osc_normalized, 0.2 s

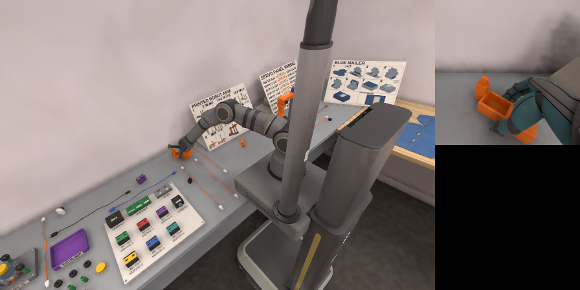R 645 202 19, 30 30 -91, 72 -70 0, 40, tips 13 10 105, 20 64 106, 5 62 106. Base. Camera -259 520 785, 66 -42 -62, -61 -78 -11

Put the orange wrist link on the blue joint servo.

[0.000, 0.000, 0.000, 0.000, 0.000, 0.000, 0.22, 0.000, 0.016, 0.000, 0.000, -0.025, 0.000, 0.000, -0.023, 0.000, 0.000, 0.000, 0.000]
